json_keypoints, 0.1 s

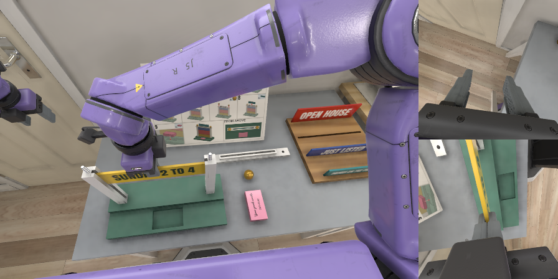R 324 105 973, 0 0 -100, -100 -1 0, 5. L 545 467 944, 28 15 -95, 17 -98 -11, 54. Base. Head -6 56. Camera 121 -7 1384, 56 -6 -83, -10 -99 0
{"right": {"points": [324.9, 105.0, 1093.1, 336.8, 105.3, 973.0, 311.9, 105.0, 973.1]}, "left": {"points": [510.9, 448.3, 1057.2, 551.1, 430.1, 939.6, 538.4, 502.9, 947.5]}, "base": [0.0, 0.0, 0.000], "head": [-0.103, 0.977]}

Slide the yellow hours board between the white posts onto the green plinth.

{"right": {"points": [324.2, 104.8, 1038.9, 334.0, 105.5, 918.9, 313.7, 105.2, 918.9]}, "left": {"points": [510.8, 448.3, 1057.0, 551.0, 430.1, 939.4, 538.3, 503.0, 947.3]}}
